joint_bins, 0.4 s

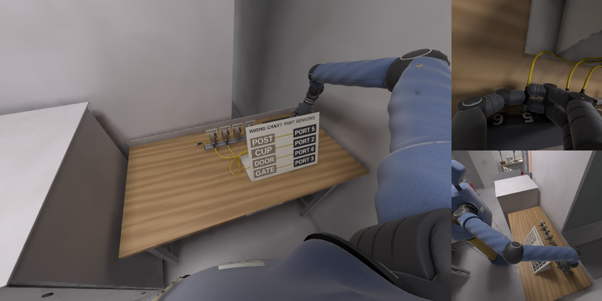R joints 96 52 -127 56 -67 35 -1, 816 -684 61, -8 24 -97, -12 96 25, 3, tips 0 -14 159, 15 10 160, -15 11 160. Torso joints 799. Base. Head -15 48. Camera 134 -30 762, 64 -17 -75, -26 -97 0

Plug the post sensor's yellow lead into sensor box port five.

128 128 128 128 128 128 128 36 128 109 137 128 146 133 128 147 134 128 128 128 128 128 128
